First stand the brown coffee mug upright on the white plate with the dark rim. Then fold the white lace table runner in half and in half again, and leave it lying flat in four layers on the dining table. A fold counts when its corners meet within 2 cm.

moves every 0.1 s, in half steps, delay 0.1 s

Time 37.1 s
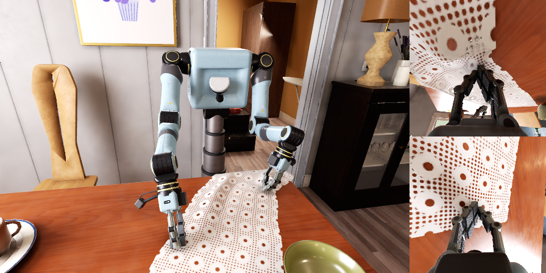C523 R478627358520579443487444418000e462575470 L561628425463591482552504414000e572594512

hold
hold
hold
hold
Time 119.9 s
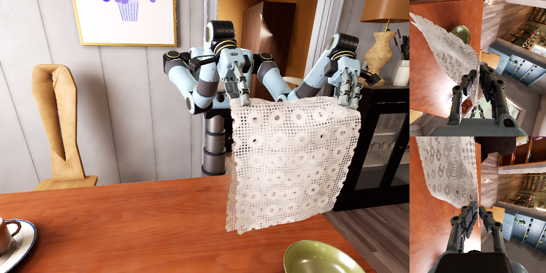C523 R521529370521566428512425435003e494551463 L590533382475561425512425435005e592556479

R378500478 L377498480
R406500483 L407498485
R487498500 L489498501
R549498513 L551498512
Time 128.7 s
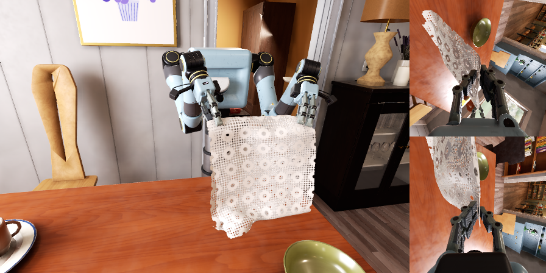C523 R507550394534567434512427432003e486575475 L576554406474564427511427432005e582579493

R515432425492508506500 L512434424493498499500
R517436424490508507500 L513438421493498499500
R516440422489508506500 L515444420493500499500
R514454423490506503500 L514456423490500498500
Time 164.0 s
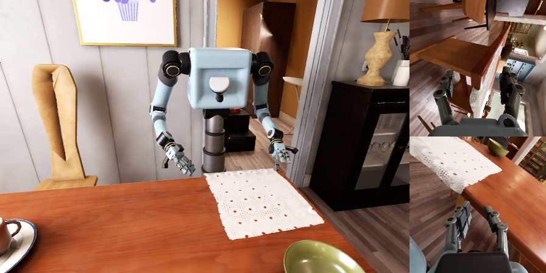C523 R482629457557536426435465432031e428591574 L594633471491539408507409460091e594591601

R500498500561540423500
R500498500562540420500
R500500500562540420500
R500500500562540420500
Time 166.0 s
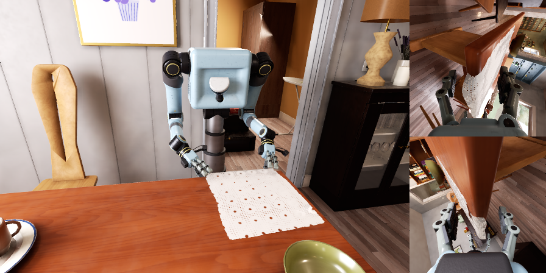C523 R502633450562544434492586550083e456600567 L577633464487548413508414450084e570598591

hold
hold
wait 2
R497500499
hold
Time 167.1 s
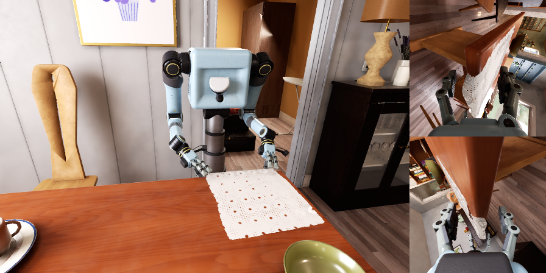C523 R502633450562543434492587549083e455601566 L577633463487548413508413451084e570598591

R499490489 L501492488
R498488505497500499500 L500486500497500499500
R497486515496500500490 L498484510495500498489
R496486518495500498500 L497486520
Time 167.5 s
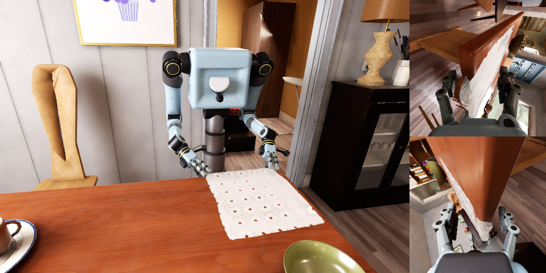C523 R502631447562543434492587549083e454601564 L576632461487548413508413451084e570599589

R496486518495500498476 L497486524496500500477
R494486519493500499500 L496486527493500499500
R495484521490502498480 L495488530490500498477
R497488524490500498500 L495488530490500498500
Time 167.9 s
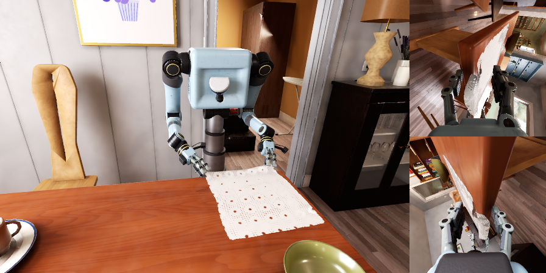C523 R501628451562540433492589545058e452599568 L576629466487544411508411454058e569596594

R499490523490500498477 L496490527490500498477
R498492519490500498500 L497492520490500498500
R499494516492500497487 L498494514492500497487
R499498512495500498500 L500498509496500500500
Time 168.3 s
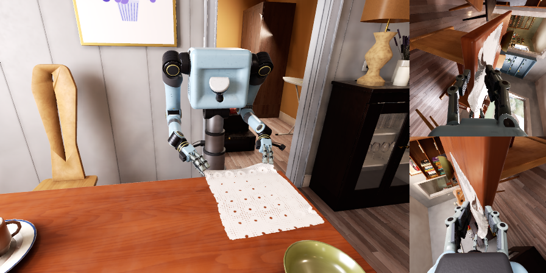C523 R500626456562535430493591540032e452597574 L575627471488539409506409460032e567592601

L500500504
hold
hold
hold
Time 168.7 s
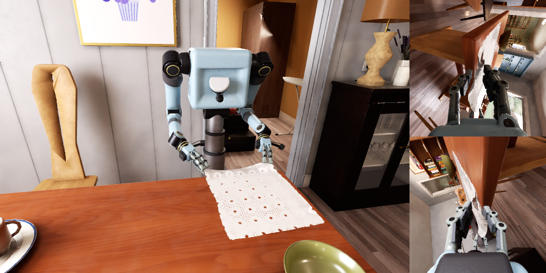C523 R500626457563532429494593537025e452596576 L575626472488536408506407463025e568592602

hold
R499502503497500499492 L498502501497500499490
R498506505497500499487 L499506503495500498490
R498506505496500500500 L500506504495500498490
R501504502496500500500 L501504502497500499495
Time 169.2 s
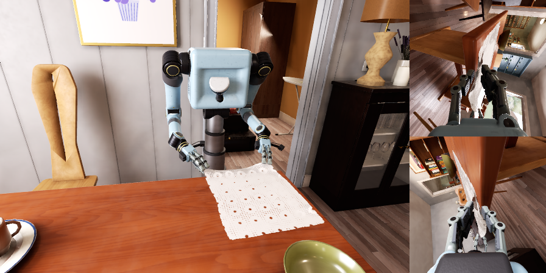C523 R500627458563531429494593536017e452595576 L575627473488535407506407464016e567591603

R505502497497500499500 L501502497498500501500
R510502493 L498502492
R513502486 L499502489
R513502486500500500494 L499502489500500500495
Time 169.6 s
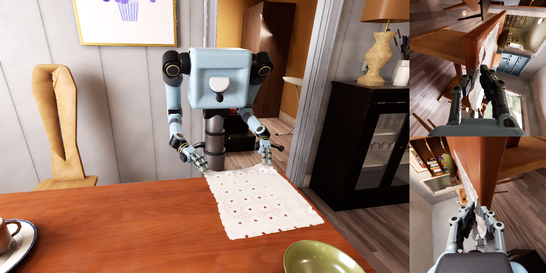C523 R501627458563530428494594534012e453596576 L575628472488533406506406466011e567592602

R507504492500500500494 L499504494500500500495
R502506499500500500495 L500506500
R499506503 L499506503
hold
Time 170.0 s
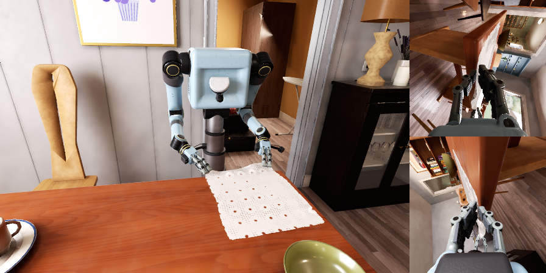C523 R502629456563530428494594534003e456597575 L575629471488533406506406466003e567592601

hold
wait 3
R500490491504500500500 L501490493504500500500
R503476480510498502500 L502478483509500500500
R507458465517496502500 L506462468515500503500
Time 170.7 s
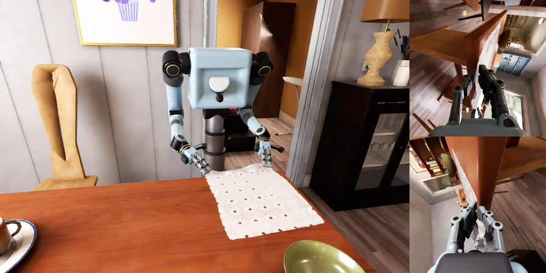C523 R502629456563530428494594534003e456597574 L574629471488533407506406466003e567593601

R508442451522496502500 L511448456522500504500
R508432442524498503500 L515438447524500503500
R510428436522498502500 L515434443522500504500
R512428435522498502500 L514434441521500505500
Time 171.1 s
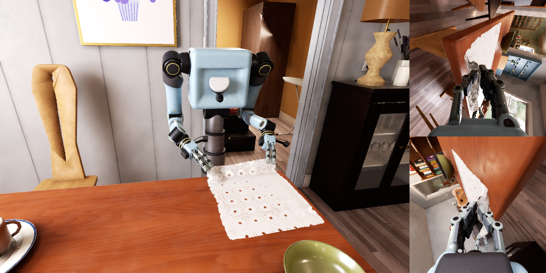C523 R504617446564541435492588547003e456602562 L576619462487546412507412452003e569598590

R512430433522498502500 L513434439520500503500
R514432432522500502500 L514436436520500503500
R515436429522500502500 L513440435522500504500
R516442426521500505500 L515446429522500504500
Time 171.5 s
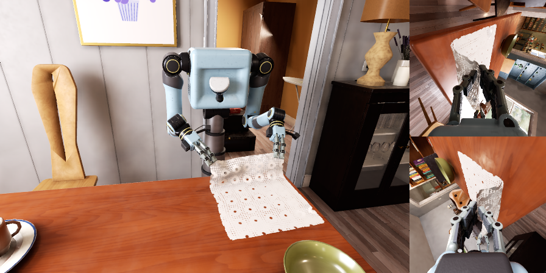C523 R506603432563552442490579560003e459606537 L579605449486558420510420440003e574605566

R516450422522500507500 L515454425522500504500
R518466418522500507500 L518470421524500503500
R519484416522502507500 L518486418524500503500
R520510417522502507500 L518508417524500503500
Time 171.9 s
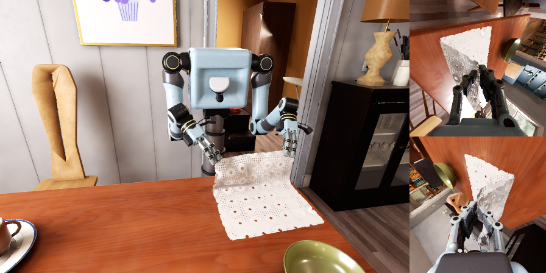C523 R510593415561563451488568572003e466601509 L583596434484571431512432428003e581604536

R521530419520502508500 L518526418525500505500
R520546422520502508500 L517542424525500505500
R518556425518504509500 L517552428522500504500
R515562429517504511500 L515560434522500504500
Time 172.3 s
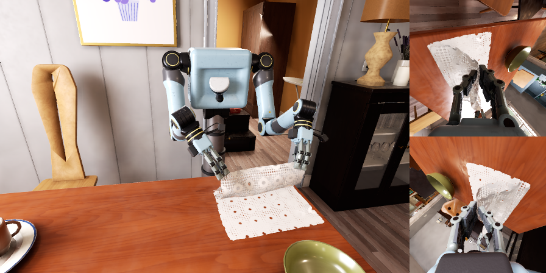C523 R513598398556573461486555582003e471592490 L586600416482582445514447416003e586595515

R516566435516504510500 L513562439522500504500
R515562443514502509500 L513558446520500503500
R512558453512502510500 L509552457517500502500
R508542469508502507500 L507538469512500501500
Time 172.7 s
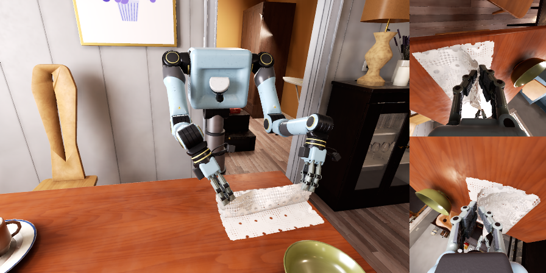C523 R516611383550581470485542589003e474581477 L590613403479589460515463408003e588585501

R505526484505502504500 L504526482507500501500
R502512495
L500504500
hold
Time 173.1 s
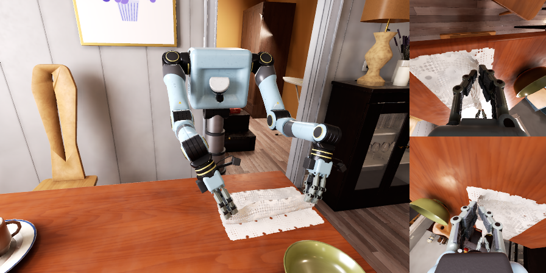C523 R517617378547584474484537591003e476574471 L591619398478592467516470406003e589579494

hold
hold
hold
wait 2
R500500500
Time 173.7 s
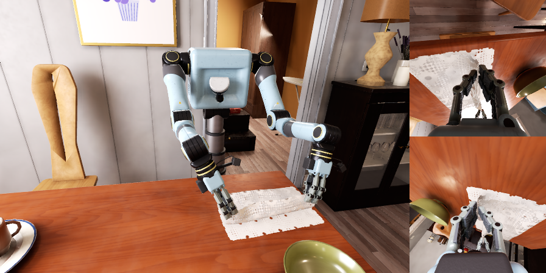C523 R517617378547584473485538591003e476575472 L591619398478591466516469406003e589579495

R501502497503500501500 L500502496503500501500
R503504489506500503500 L502504486509500500500
R503506480507502505500 L502506478513500503500
R504506478507502505500 L503508476514500502500
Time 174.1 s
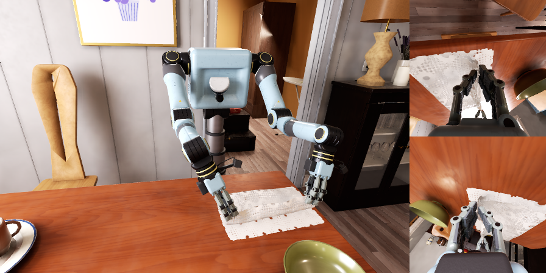C523 R518618377546585475484536592003e476572470 L591619397478592469516472405003e589577492

R502508483508502507500 L505508479513500503500
R503508487505502506500 L503506485510500502500
R501506493503500505500 L503506492507500501500
hold
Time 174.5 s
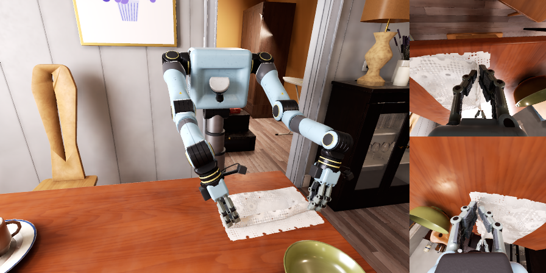C523 R518621373542588479484529594003e478561462 L592622392476595478516482403003e591564483

R500498500
hold
hold
hold
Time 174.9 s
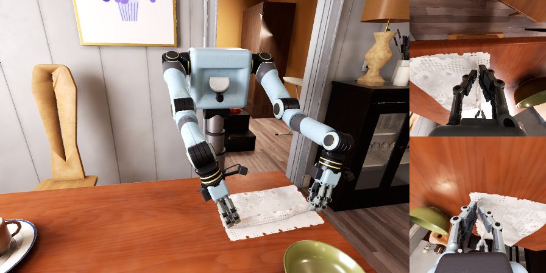C523 R518621372541589480484529594003e478558461 L592622391476595479516482403003e591562482

hold
hold
R499506503497500499500 L500504500
R499510503496500500500 L500510500497500499500
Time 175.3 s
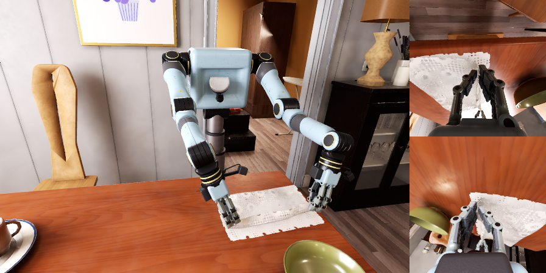C523 R518621372541589479484529594003e478559461 L592622391476595479516482403003e591562482

R499514503493502499500 L500512500493500499500
R501508502492502497518 L500510500490500498517
R502502495488500499500 L502502495488500499500
R504492482485500501536 L502494483486500498535
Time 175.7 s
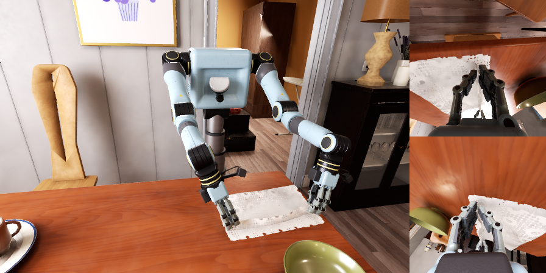C523 R518623373542588476485533593003e478564465 L592624391477594475516478404005e591565484

R504490478483502502500 L505492475485500497500
R504492478482504500520 L504492473482500496516
R506496477481502498500 L504492473480500497500
R507498478479502499494 L503496476480500497494
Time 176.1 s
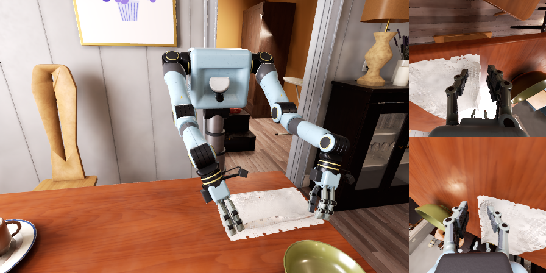C523 R519622368541584464485545588041e479567466 L593623386479590463515466407042e591567485

R508502480480502501500 L507498478480500497500
R507506483480504501492 L506500481480500497491
R503504485484502499500 L504502487485498497500
R500506491488500499500 L502502490490498498500
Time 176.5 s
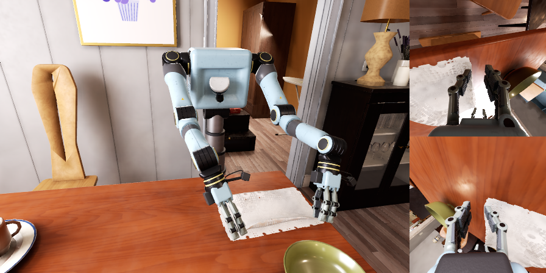C523 R521622364539578452486557581031e480569468 L594623381481585451514453413031e590570487

R499502494493500499500 L501500493493500499500
hold
hold
hold
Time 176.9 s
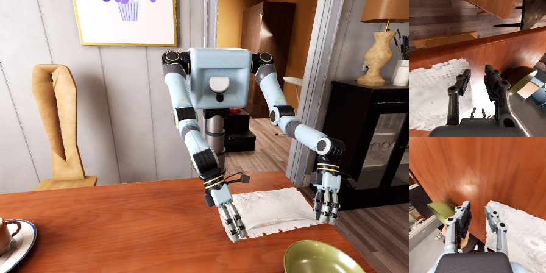C523 R520623363540576449486560579031e480570469 L594623380481583448514450415031e590572488

hold
R499504503 L499504503
R498508505 L499508503
R500510504 L499510503
R501506502 L499508503
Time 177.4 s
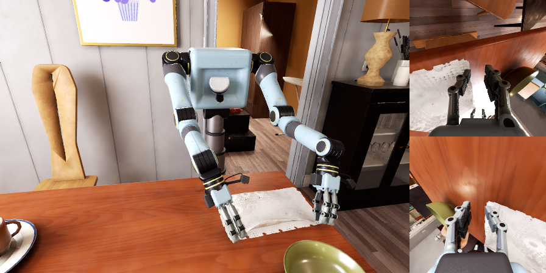C523 R520624363540576449486560579031e480571470 L594624380481583448514450415031e590572489

hold
hold
L500498500
R498500501
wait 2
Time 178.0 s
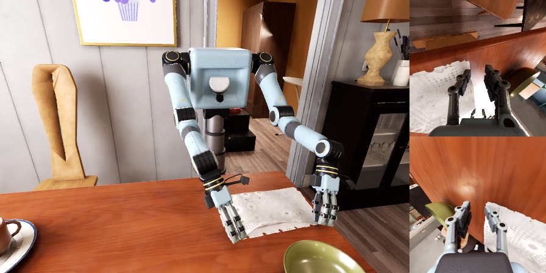C523 R520625363540576449486560579031e480571470 L594625381481583448514450415031e590572489

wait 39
R500504500 L500504500
R501508502 L500508500
R501510502 L500508500
R500510500 L500510500
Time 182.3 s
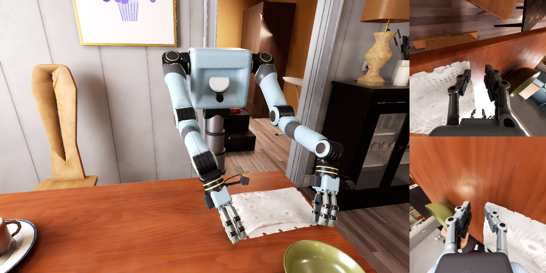C523 R520625363540576449487560579030e480571470 L594626380481583448514450415031e590572488

hold
hold
R500502500
L499504503
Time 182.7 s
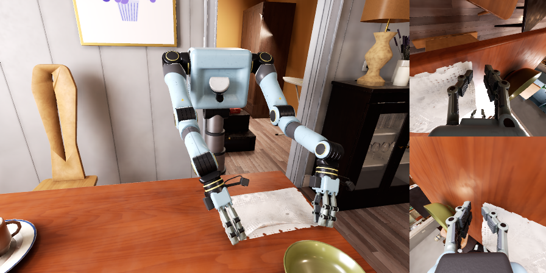C523 R520626363540576449487560579028e480571469 L594627380481583448514450415029e590572488

hold
hold
R499492498 L502494499
R496480497 L504482498
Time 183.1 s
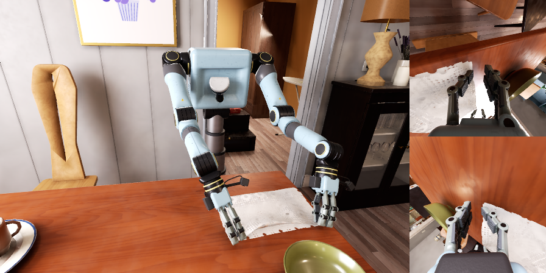C523 R520626363540576449487560579028e480571469 L594627381481583448514450415029e590572489

R491462496 L509462500
R482448496 L517446502
R467438497 L527438509
R460442501 L531442513
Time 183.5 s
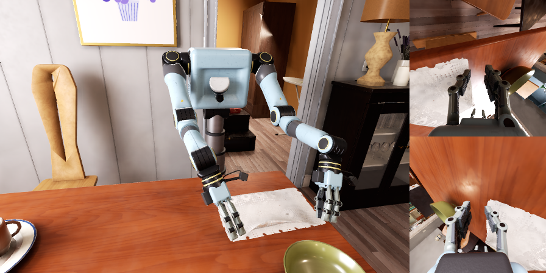C523 R518619363540576449487560579031e479572470 L596620380481583448514450415031e591572489

R471462501 L520464512
L507486505
R500498500
hold
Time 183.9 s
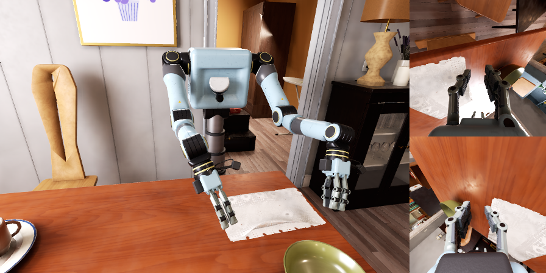C523 R513611363540576449486560579031e476573470 L600612383481583448514450415031e594573490

R499498503500500500505 L498498501
R491492505 L485498501
R479484507498502501507 L468500499499502503496
R456472511496504500500 L437502496497502504500
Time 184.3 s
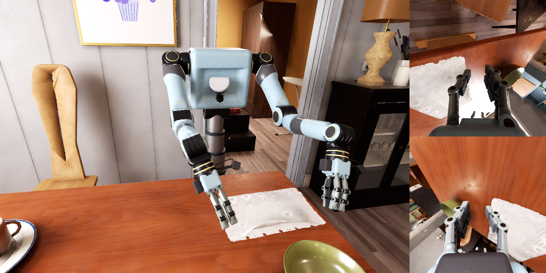C523 R512611363540576449486560579036e475574471 L599612382481583448514450415031e593573490

R440464515494504501506 L414502495496504505495
R430456516492502502500 L397504493494504505500
R428452517493502504507 L394508492493504508495
R427452520493504504500 L396516491492506511500
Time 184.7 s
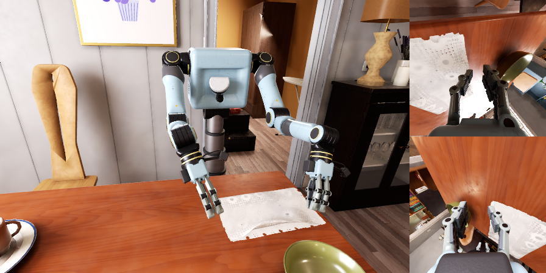C523 R503605366538574445488563577044e469580475 L586613381478582447514448415023e585575490

R429454523493504504505 L403524492492508511500
R430456530492504502500 L431534488493506508500
R432456533491504500503 L460540484
R433460539491502500500 L485538485
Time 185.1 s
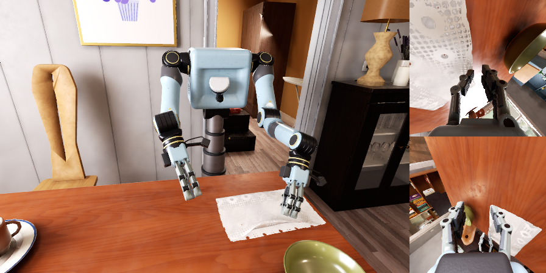C523 R487594372534572439488568573055e459585479 L563618379469577443514445418017e575576491

R434462543491502500503 L498534488
R442466544491502500500 L503528489
R450470539492502502500 L503522492
R465478527 L504514495
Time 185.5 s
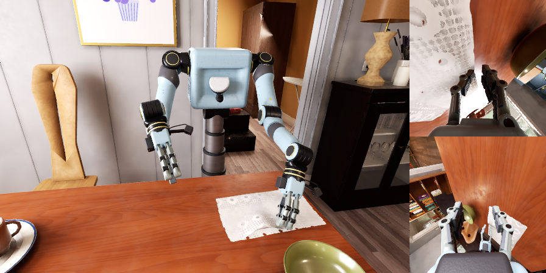C523 R474585381533567434489573568061e444589486 L561626376469576443514445418017e576572487

R479486516497500499500 L504512498
R491494505
R496500502500500500504
hold
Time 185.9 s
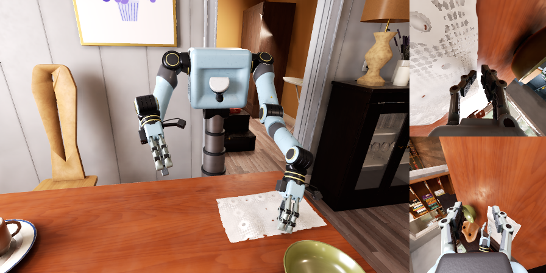C523 R469582385533565432489574566061e437589489 L561627375469576443514444418015e576570486

hold
R500498500500500500497 L503502501
hold
hold
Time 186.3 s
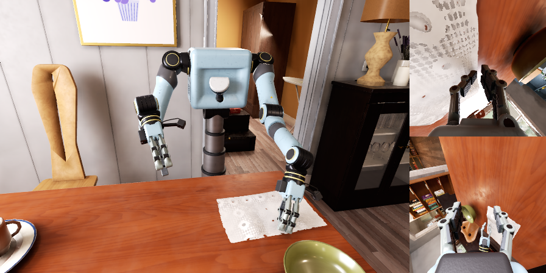C523 R469582385533566432489574566065e437589489 L562628375469576443514444418015e576570486

R500500500
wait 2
L503494501
L504484500500500500505
L510464502
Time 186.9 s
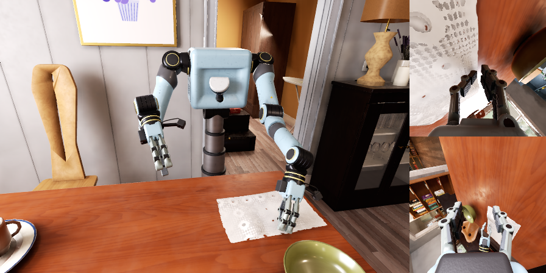C523 R469582385533566432489574566062e437589489 L562627375469576443514444418015e576570486

L518446504499500498514
L537430510495498496500
L554420517494496492517
L567416524493494490500
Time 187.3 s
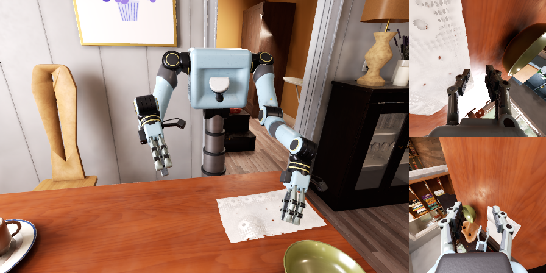C523 R469582385533566432489574566062e437589489 L564619375470576442514444419034e577574489

L569418529493496490510
L573432541492494493500
L579444552491494491504
L580452560491494491500
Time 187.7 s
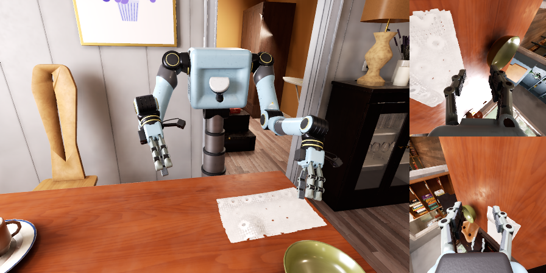C523 R469582385533566432489574566062e437589489 L580600382477574436513437423051e582580495

L580454562489494492504
L581456564489494492500
L580456562491494491500
L572458557491494491503
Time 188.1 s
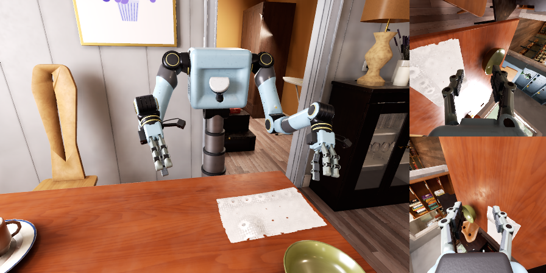C523 R469582385533566432489574566062e437589489 L594592393484570430513431428059e592588505

L562464549492496493500
L545474535495496496500
L527484522498498496500
L513492511
